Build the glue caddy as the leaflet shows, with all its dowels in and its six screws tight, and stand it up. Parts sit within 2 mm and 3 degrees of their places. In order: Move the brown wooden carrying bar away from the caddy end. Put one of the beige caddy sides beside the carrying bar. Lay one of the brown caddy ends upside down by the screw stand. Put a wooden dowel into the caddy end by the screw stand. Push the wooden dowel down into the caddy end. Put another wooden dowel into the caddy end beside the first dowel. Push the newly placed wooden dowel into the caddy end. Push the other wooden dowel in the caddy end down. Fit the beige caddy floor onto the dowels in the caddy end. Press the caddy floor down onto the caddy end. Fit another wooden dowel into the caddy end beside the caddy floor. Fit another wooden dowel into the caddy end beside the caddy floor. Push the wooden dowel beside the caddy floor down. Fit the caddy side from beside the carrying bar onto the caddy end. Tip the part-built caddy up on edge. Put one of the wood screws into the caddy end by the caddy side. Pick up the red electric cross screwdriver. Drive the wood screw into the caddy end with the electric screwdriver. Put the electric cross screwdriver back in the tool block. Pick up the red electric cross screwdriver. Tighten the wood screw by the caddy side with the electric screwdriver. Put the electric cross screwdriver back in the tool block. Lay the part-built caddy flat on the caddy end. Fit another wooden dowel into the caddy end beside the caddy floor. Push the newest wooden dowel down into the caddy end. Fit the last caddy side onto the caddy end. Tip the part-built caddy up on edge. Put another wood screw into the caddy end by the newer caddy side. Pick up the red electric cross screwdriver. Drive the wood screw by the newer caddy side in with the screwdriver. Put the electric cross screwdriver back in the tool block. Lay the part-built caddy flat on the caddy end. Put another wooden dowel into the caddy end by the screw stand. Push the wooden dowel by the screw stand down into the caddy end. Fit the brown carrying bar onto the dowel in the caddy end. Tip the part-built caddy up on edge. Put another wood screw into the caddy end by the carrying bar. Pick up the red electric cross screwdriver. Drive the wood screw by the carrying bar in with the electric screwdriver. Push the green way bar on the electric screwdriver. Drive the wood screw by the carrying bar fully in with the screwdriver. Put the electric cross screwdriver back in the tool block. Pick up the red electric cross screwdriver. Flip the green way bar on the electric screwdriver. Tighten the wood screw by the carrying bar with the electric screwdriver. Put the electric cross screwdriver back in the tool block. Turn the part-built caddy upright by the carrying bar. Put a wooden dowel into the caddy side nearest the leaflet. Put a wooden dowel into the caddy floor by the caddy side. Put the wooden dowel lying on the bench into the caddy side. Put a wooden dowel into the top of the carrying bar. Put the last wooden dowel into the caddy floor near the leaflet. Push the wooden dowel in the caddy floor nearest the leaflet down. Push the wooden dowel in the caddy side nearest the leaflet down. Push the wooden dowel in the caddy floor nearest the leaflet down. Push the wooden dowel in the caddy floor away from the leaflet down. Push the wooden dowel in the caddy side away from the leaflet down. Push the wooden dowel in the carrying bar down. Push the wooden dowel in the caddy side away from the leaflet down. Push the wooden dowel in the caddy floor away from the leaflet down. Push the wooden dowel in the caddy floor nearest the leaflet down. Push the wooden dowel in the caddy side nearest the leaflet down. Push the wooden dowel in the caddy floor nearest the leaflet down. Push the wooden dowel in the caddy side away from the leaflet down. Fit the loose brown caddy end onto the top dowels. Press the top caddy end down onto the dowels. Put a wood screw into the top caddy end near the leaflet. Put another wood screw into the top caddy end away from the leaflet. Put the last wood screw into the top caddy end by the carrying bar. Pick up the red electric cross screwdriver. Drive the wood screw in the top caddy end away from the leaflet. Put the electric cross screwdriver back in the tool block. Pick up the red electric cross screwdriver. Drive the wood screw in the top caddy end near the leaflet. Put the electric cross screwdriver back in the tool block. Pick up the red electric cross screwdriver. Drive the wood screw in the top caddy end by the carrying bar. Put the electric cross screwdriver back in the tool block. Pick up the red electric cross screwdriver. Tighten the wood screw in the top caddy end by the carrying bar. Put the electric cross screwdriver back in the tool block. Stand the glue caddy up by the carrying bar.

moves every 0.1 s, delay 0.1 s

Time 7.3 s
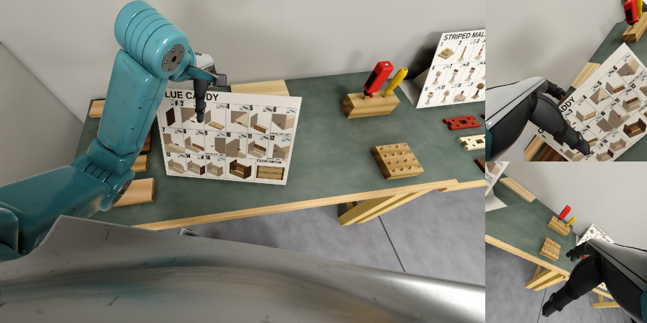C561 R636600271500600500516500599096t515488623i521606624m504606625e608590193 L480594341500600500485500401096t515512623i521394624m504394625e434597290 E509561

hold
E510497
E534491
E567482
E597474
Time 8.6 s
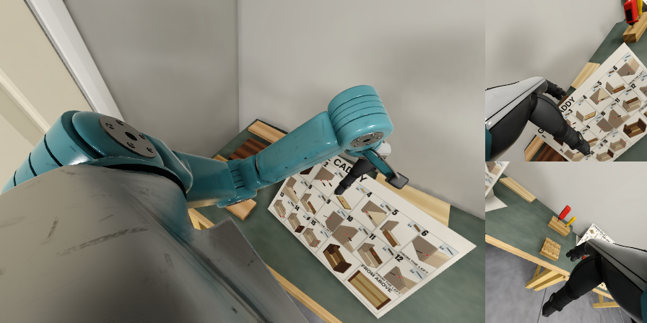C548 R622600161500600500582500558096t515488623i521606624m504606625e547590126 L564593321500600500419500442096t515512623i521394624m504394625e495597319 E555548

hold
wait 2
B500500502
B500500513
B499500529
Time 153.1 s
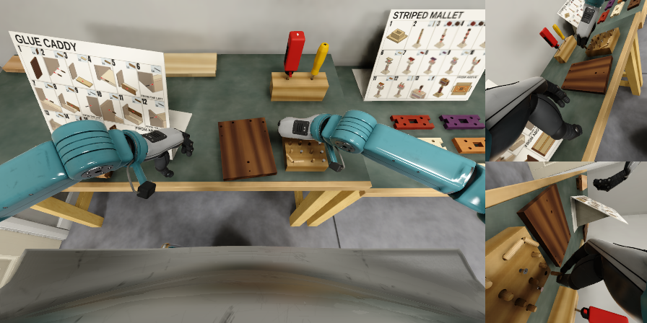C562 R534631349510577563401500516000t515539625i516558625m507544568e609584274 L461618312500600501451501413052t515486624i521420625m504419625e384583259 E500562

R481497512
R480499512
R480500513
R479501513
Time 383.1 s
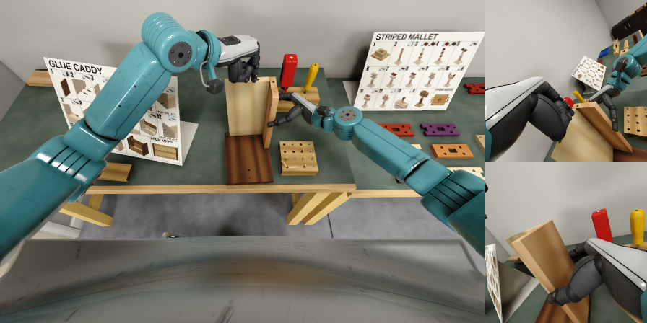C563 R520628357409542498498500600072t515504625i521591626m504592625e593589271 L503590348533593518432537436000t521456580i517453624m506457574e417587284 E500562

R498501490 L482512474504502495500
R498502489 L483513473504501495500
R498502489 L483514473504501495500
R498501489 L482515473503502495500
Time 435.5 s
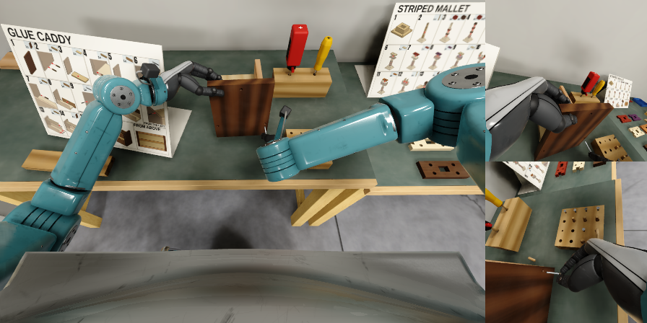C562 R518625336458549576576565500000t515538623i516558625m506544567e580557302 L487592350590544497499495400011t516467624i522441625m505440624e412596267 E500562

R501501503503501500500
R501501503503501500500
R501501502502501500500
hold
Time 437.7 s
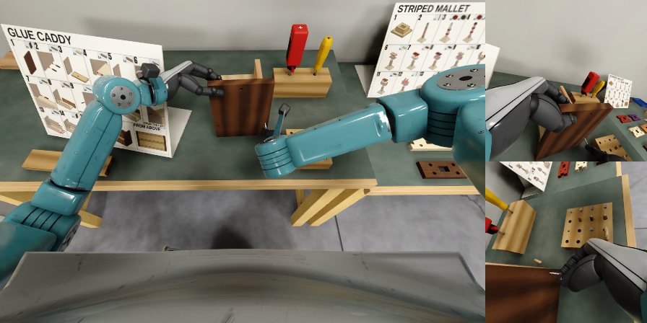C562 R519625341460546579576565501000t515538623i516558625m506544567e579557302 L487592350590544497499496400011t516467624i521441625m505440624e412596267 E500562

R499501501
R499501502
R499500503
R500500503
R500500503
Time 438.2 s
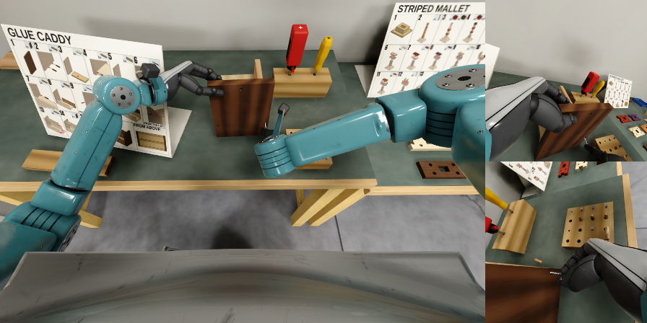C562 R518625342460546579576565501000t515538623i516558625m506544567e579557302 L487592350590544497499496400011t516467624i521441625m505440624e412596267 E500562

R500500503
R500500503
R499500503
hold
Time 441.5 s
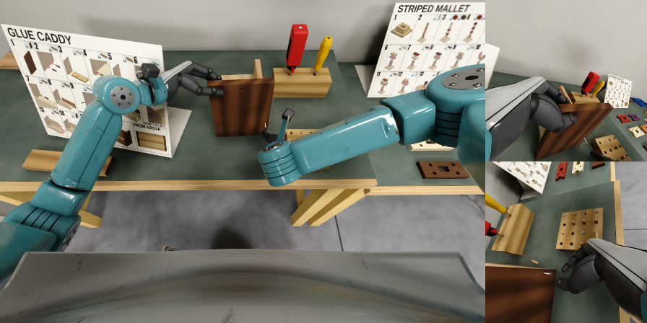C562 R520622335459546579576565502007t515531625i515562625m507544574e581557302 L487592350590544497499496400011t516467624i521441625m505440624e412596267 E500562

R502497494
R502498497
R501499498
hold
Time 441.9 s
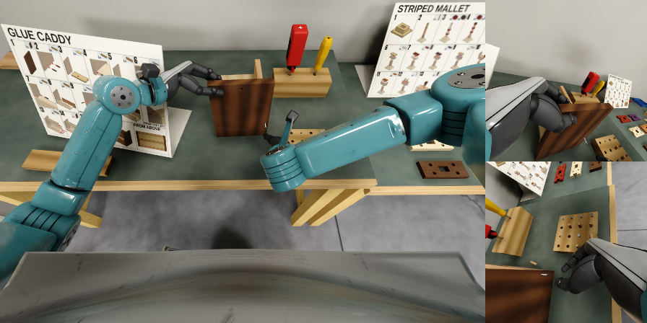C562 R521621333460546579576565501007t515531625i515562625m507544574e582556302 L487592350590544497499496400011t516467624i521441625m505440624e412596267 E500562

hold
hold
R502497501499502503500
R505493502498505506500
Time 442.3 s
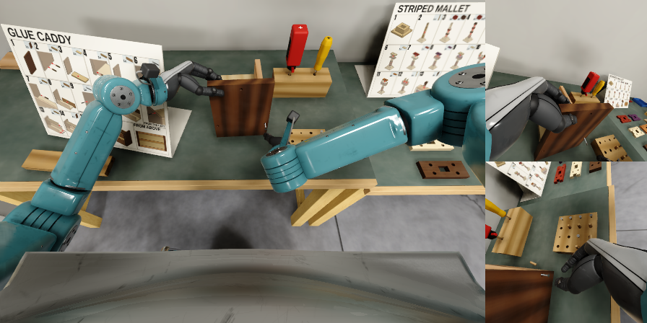C562 R521621332460546579576565501007t515531625i515562625m507544574e582556302 L487592350590544497499496400011t516467624i521441625m505440624e412596267 E500562

R508488502497508509500
R509485501496509511500
R510483502496510512500
R510484502497510513500
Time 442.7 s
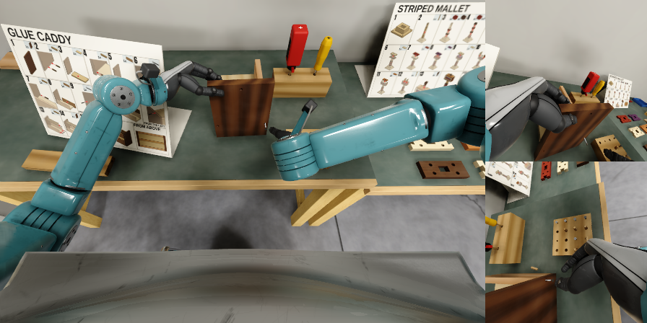C562 R524615333463544582565575489007t515531625i515562625m507544574e588554300 L487592350590544497499496400011t516467624i521441625m505440624e412596266 E500562

R510488503497510513500
R510491503496510513500
R509493503496510513500
R508493503496510513500
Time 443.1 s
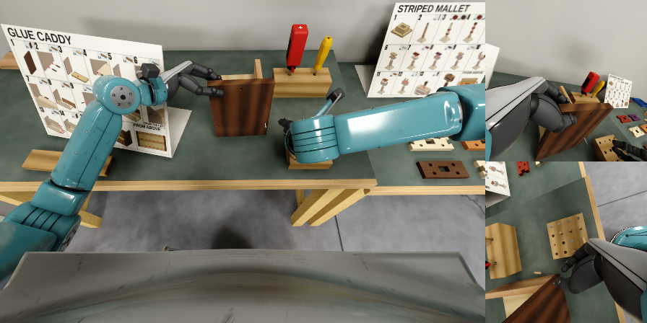C562 R529609334468541585544586475007t515531625i515562625m507544574e599552295 L487592350590544497499496400011t516467624i521441625m505440624e412596267 E500562

R507493502496510512500
R507494502496510512500
R507494502496510513500
R507494502496510513500
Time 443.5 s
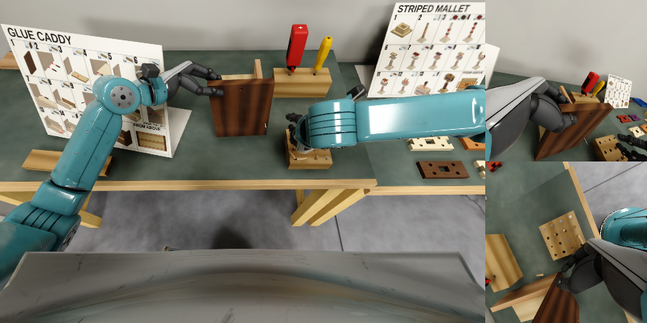C562 R532607335473541587526590466007t515531625i515562625m507544574e603552292 L487592350590544497499496400011t516467624i521441625m505440624e412596267 E500562

R508494502496510513500
R509494502496510513500
R509494501496510513500
R508494501496510512500
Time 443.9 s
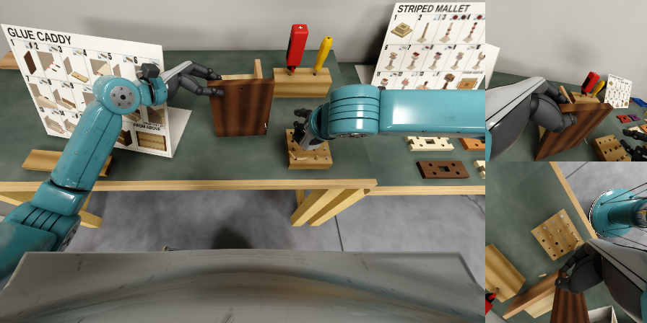C562 R536604336478541588502591458007t515531625i515562625m507544574e609551287 L487592350590544497499496400011t516467624i521441625m505440624e412596266 E500562

R508493502496510512500
R508494502496510513500
R509494502496510513500
R509494502496510512500
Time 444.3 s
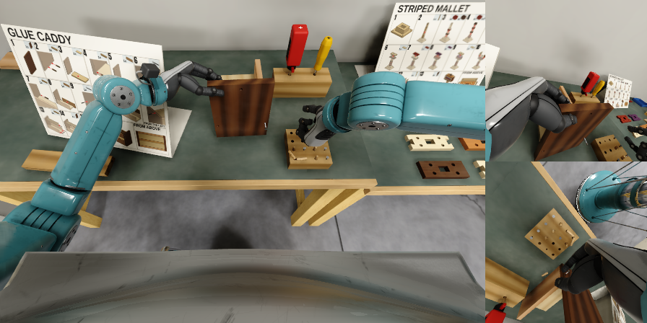C562 R540601336484543589476586454007t515531625i515562625m507544574e616551281 L487592350590544497499496400011t516467624i521441625m505440624e412596266 E500562

R507495502496509511500
R505496502497507509500
R504498502498504506500
R502498501499503504500
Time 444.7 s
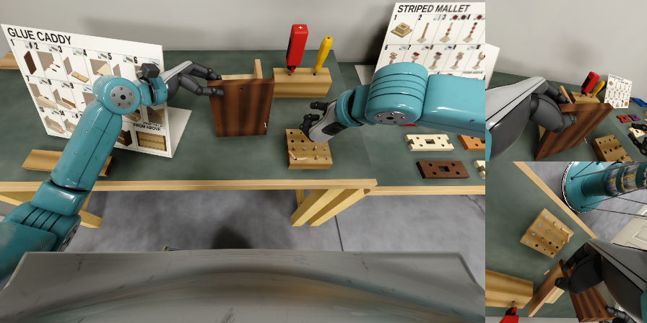C562 R543599337488545588460579454007t515531625i515562625m507544574e619550278 L487592350590544497499496400011t516467624i521441625m505440624e412596267 E500562

hold
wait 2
Rt500498500i500502501 Lm500514494
Rt500490502i500513503m499501509
Rt500475502i502527502m498512533
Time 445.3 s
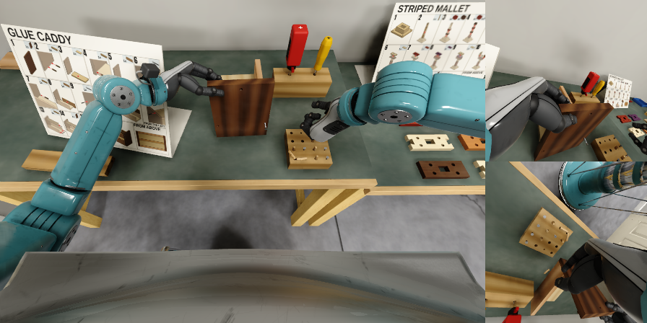C562 R543599337489545588458578454007t515531625i515563625m507544574e620550277 L487592350590544497499496400011t516467624i521441625m504440625e412596267 E500562

Rt500464499i502533499m497541547
Rt501467497i505529497m498554539
Ri505518496m500547517
Rm501526502
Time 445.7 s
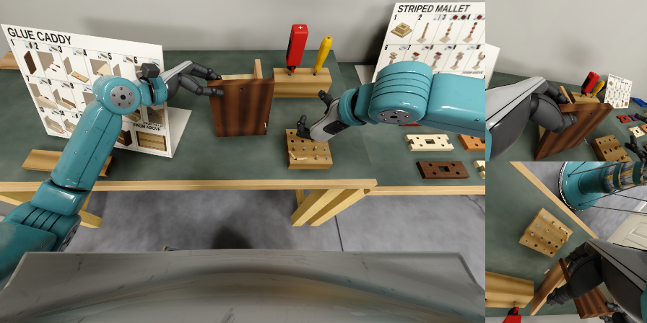C562 R543599337488545588458578454087t515493624i519602625m503588626e620550277 L487592350590544497499496400011t515467624i521441625m504440625e412596267 E500562

Rm500512499
Ri500503499m500505499
hold
R500500502t500501501i500502500m500499500
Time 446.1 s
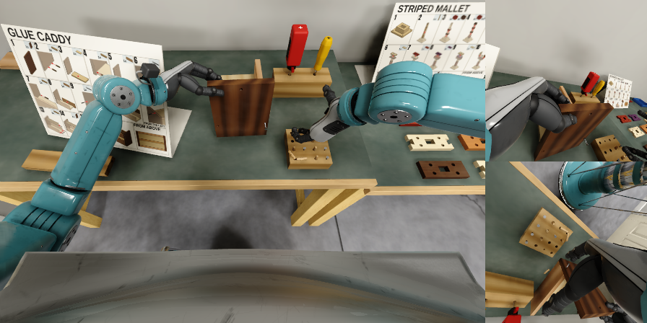C562 R543599337488545588458578454096t515488623i521603625m504606625e620550277 L487592350590544497499496400011t515467624i521441625m504440625e412596267 E500562

R500498504499502503500
R500496508498505506500t500505501i500497501m500496500
R502495511497507509500t500507502i500494502m500497500e502496499
R502494514497509511500t500502501i500498501m500499500e502496499
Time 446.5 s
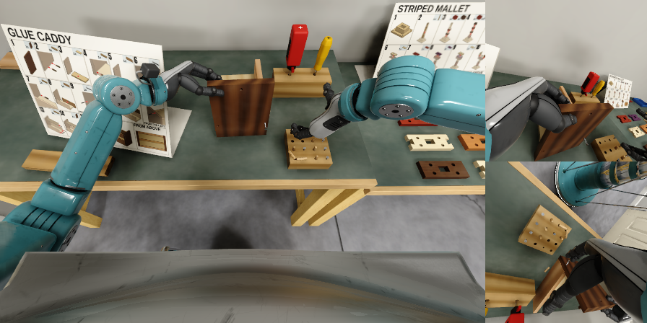C562 R544597340490547588449573455095t515492624i521601626m504603625e620549276 L487592350590544497499496400011t515467624i521441625m504440625e412596267 E500562

R501493515497510512500t500504500i500497500m500495500
R500492515496510512500i500496499
R500492514496509512500t500503499i500495499m500495500
R501492514497509512500t499504500i500494499m500495500
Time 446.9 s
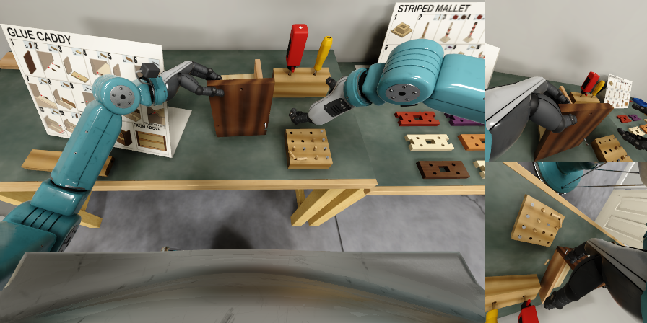C562 R544594346494550586431560461085t516496624i521595626m504598625e620549276 L487592350590544497499496400011t515467624i520441625m504440625e412596267 E500562

R502492515496510512500t499506500i500499499m500495500
R502492515496510512500t500506500i500496500m500495500
R502492515497509512500t500505500i500496500m500495500
R501492517497509512500t500504500i500496500m500495500
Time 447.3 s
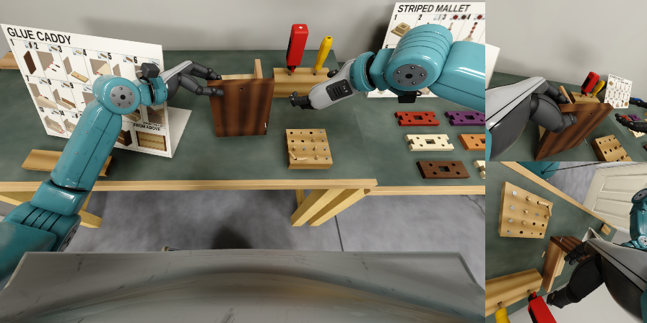C562 R545591351497553584417546468074t515503624i521591626m504593625e620549276 L487592350590544497499496400011t515467624i520441625m504440625e412596267 E500562

R500492521496510512500t500508500i500496500m500498500
R498492525496510512500t501518500i500490500m500495500
R497493526497509512500t500499500i501500500m500499500
R497493527497509512500t500495500i500503500m500499500
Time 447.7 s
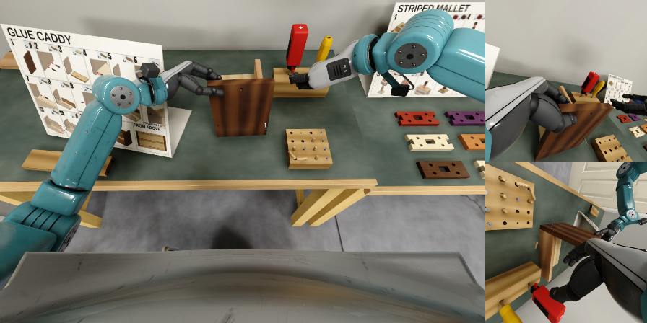C562 R545587362499558581406527480055t516515625i521583626m504587625e617550280 L487592350590544497499496400011t515467624i520441625m504440625e412596267 E500562

R498493527496509512500
R498492526496510512500
R497492526497510511500 Lt505456473m501514493
R496494527497509511500t500499500
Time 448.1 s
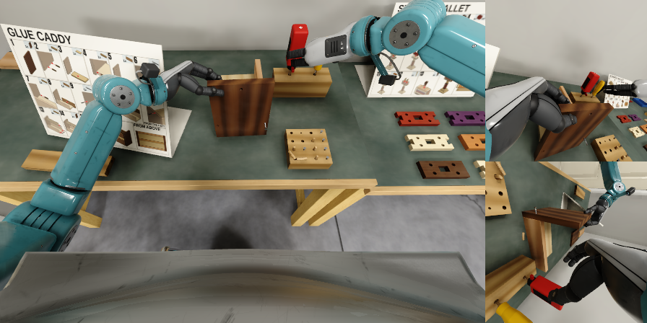C562 R544584373500563578401509493066t515507624i521588626m504588625e613552284 L487592350590544497499496400011t515467624i520441625m504440625e412596267 E500562

R496502528498507508500
R496510527499504505500
R497514523500502503500
R497515518
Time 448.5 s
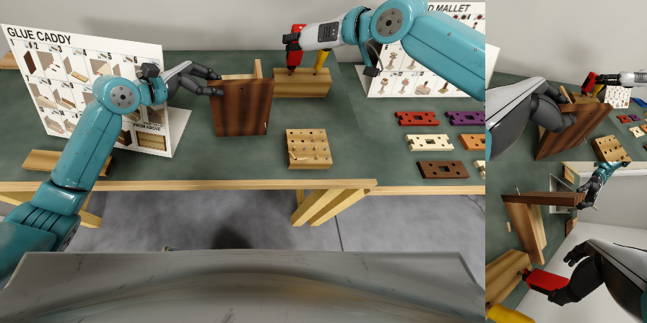C562 R542587384499565576400499500066t515506625i521588626m504588625e605555290 L487592350590544497499496400011t515467624i520441625m504440625e412596267 E500562

R498512513
R499507509
Re497497502
R499501501
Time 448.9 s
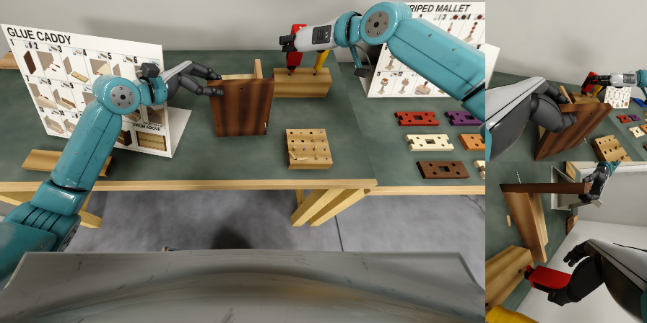C562 R542591388499564576400499500066t515506625i521588626m504588625e602557292 L487592350590544497499496400011t515467624i520441625m504440625e412596267 E500562

hold
hold
hold
R501502503
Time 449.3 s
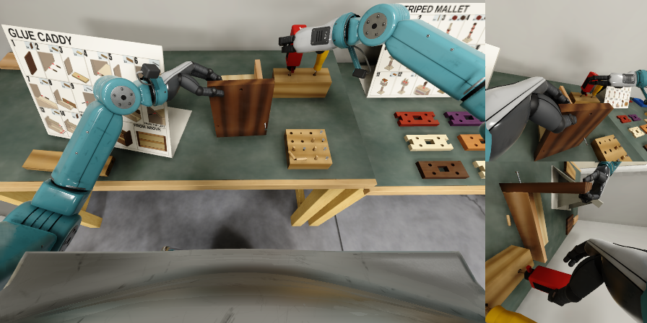C562 R541591388499564577400499500066t515506625i521588626m504588625e602556292 L487593350590544497499496400011t515467624i520441625m504440625e412596267 E500562

R501504505t500503500i500499500m500499500
R500507507t500508500i500496500m500497500
R500508508t500501500i501500500m500499500
R500509510t500498500i501500500
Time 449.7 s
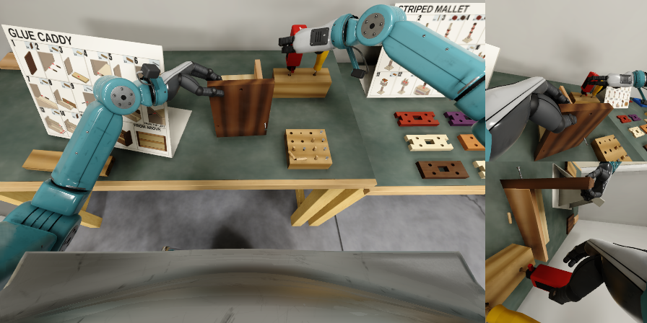C562 R542594391499564577400499500060t515511625i521586626m504586625e599558293 L487593350590544497499496400011t515467624i520441625m504440625e412596267 E500562

R499509511t500497500
R500509510i500499500
R500508509i499500500
R500507508i499499500m500499500
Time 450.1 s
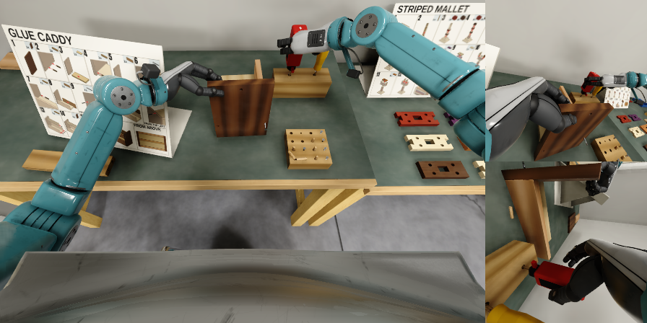C562 R542597395499564577400499500063t515508625i521586626m504586625e594560295 L487593350590544497499496400011t515467624i520441625m504440625e412596266 E500562

R500506506
R500504505
R500503504
hold
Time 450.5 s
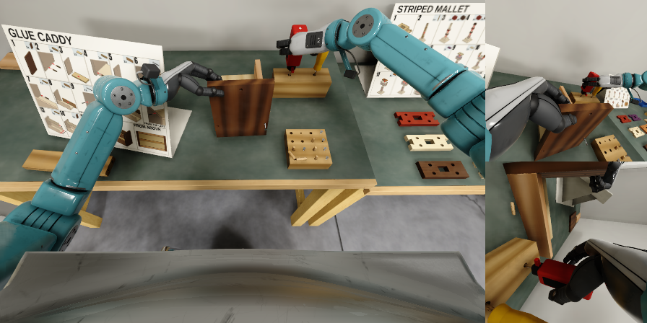C562 R542599397499564577400499500062t515508625i521586626m504586625e592560296 L487593350590544497499496400011t515467624i520441625m504440625e412596267 E500562

hold
hold
Rt500504500i500496500m500495500
hold
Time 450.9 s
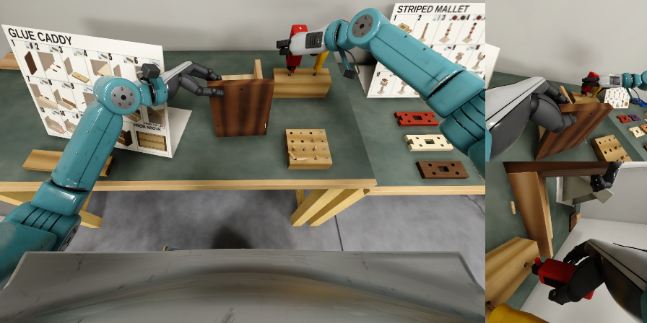C562 R542599397499564577400499500061t515509625i521585626m504584625e592561296 L487593350590544497499496400011t515467624i520441625m504440625e412596267 E500562

Rt500504500i500496500m500495500
Rt500504500i500495500m500495500
Rt500504500i500495500m500495500
Rt500504500i500495500m500495500
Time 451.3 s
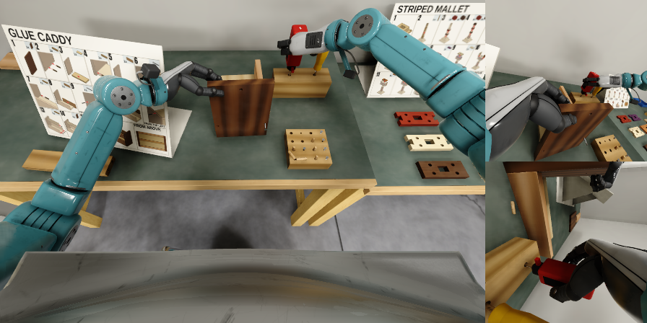C562 R542599397499564577400499500050t515513625i521579626m504578625e592561296 L487593350590544497499496400011t515467624i520441625m504440625e412596267 E500562

Rt500504500i500494500m500495500
Rt500504500i500494500m500495500
Rt500504500i500494500m500495500
Rt500505500i500499500m499500500
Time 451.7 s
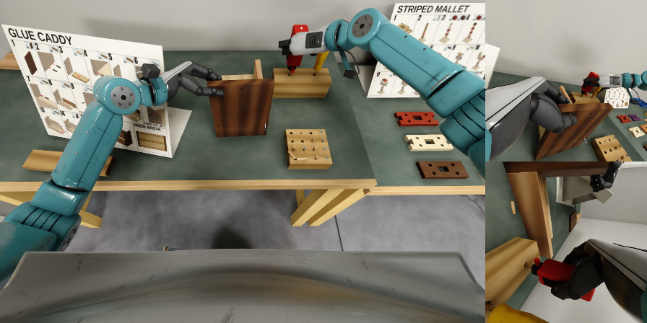C562 R542599397499564577400499500040t515517625i521572626m504572626e592561296 L487593350590544497499496400011t515467624i520441625m504440625e412596267 E500562

Rt500504499i500497499m500499499
Rt500511498i500493498m500497499
Rt501517496i500487497m500493498
Rt501518496
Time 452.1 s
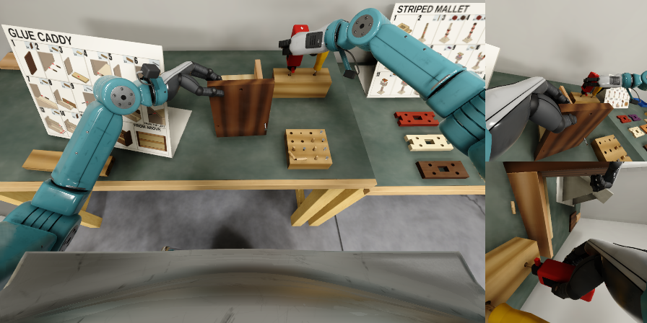C562 R542599397499564577400499500037t515520624i521571625m504572625e592561296 L487593350590544497499496400011t515467624i520441625m504440625e412596266 E500562

Rt501518496i500487497m500493498
Rt501518496
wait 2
Rt502530491i499479494m501489497
Rt505545481i499469488m501484494
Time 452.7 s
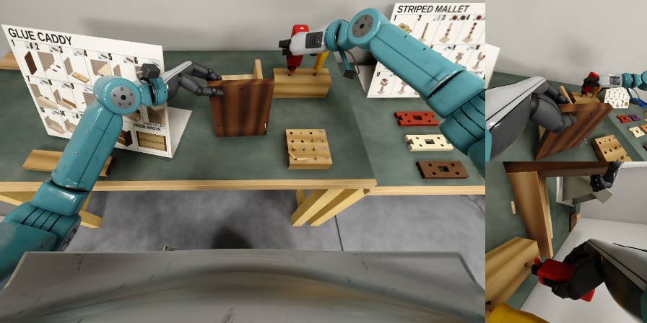C562 R542599397499564577400499500036t515520624i521571625m504572625e591561296 L487593350590544497499496400011t515467624i520441625m504440625e412596266 E500562

Rt505547479i499468487m501483494
Rt505548479i499467487m500482494
hold
hold
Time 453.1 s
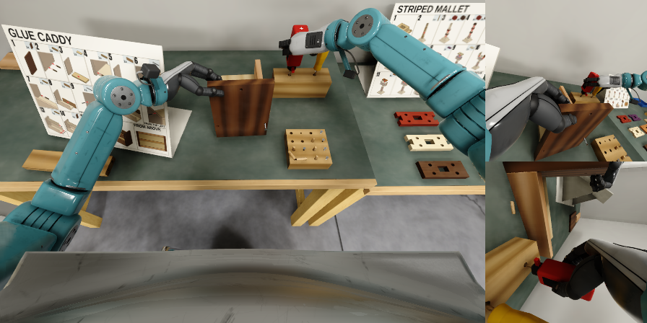C562 R542599397499564577400499500035t515521624i520571625m505571625e592561296 L487593350590544497499496400011t515467624i520441625m504440625e412596266 E500562

hold
R499499501500500500500
hold
hold
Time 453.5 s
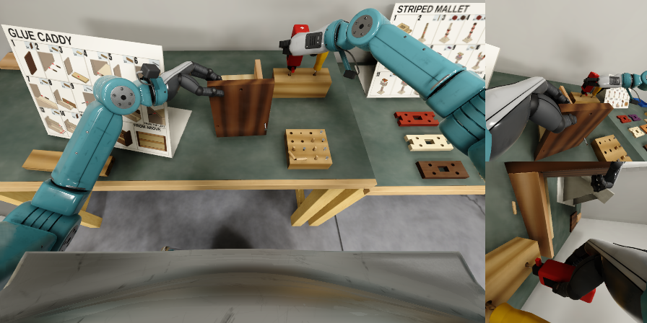C562 R542600397500564576400500500035t514520624i516570625m503570625e591560297 L487593350590544497499496400011t515467624i520441625m504440625e412596266 E500562

R499498500
R499496500
R500494500
R500493500
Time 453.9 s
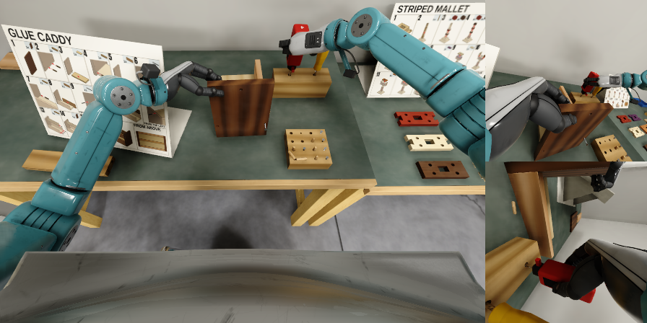C562 R542599397500565576400500500035t514520624i516570625m503570625e591560297 L487593350590544497499496400011t515467624i520441625m504440625e412596266 E500562

R499492500
R499490500
R500488499
R500487499
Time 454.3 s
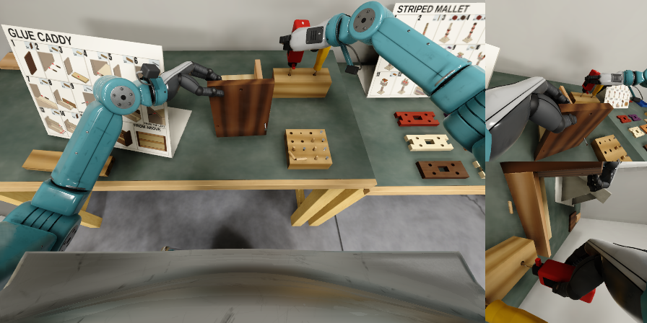C562 R541596397500564576400500500035t514520624i516570625m503570625e592559297 L487593350590544497499496400011t515467624i520441625m504440625e412596266 E500562

R500488500
R499489501t505548478
R499489501
R500490500
